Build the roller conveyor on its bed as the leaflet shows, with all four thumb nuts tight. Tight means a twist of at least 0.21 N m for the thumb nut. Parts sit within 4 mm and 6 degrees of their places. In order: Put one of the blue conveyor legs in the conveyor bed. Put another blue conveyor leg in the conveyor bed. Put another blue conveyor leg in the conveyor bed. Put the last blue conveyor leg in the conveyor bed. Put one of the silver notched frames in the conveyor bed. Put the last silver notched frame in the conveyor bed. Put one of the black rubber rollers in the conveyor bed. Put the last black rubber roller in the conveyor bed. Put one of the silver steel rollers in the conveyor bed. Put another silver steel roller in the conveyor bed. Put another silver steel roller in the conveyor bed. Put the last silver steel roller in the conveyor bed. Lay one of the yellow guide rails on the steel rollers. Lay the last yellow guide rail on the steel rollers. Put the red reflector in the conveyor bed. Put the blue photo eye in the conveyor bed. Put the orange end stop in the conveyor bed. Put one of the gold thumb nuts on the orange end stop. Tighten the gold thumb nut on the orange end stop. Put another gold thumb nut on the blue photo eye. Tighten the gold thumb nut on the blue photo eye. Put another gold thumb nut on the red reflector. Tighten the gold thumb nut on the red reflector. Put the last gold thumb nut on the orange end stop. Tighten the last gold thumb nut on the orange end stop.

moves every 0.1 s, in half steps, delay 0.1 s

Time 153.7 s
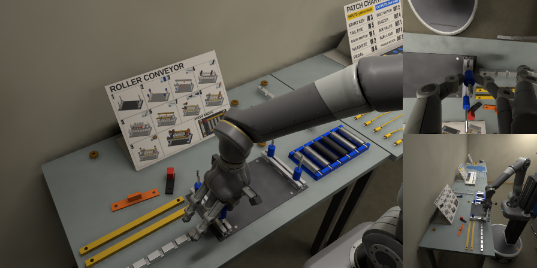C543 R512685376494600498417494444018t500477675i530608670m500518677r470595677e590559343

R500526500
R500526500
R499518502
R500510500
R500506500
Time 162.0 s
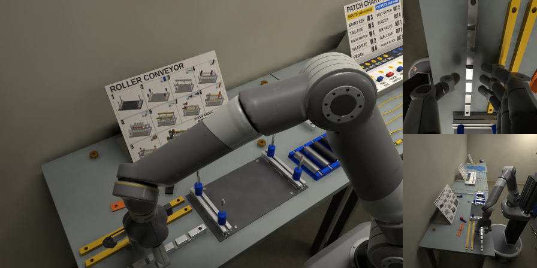C543 R465696353498600501446498584042t500466676i530531678m500532678r470532678e550575356

R500522500t500501500i500500501m500500501r500499500
R500522500t500504500i500498500m500498500r500498500
R500522500t500497501i500501500m500500501r500501500
R500514500
Rm500501500
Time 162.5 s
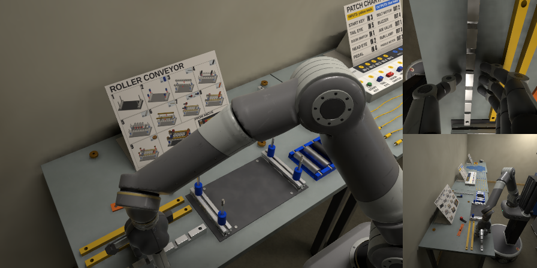C543 R465702353498600502446497584039t500468676i530531678m500531679r470530678e548577356

hold
hold
Rt500505500i500496500m500495500r500496500
Ri500495500r500495500
Rt500505500i500495500m500495500
Rt500505500i500495500m500495500r500495500
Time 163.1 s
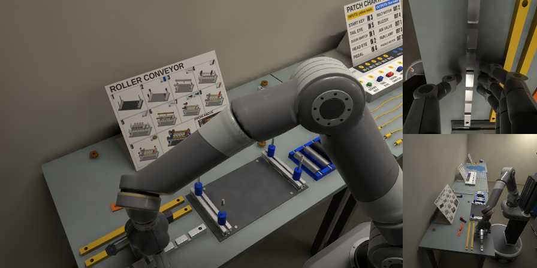C543 R465702353497600502446497584032t500471676i530527678m500527678r470527678e548577356

Rt500505500i500495500m500495500r500495500
Rt500505500i500495500m500495500
Rt500505500i500495500m500495500r500495500
Rt500505500i500495500m500495500r500495500
Rt500505500i500495500m500495500r500495500
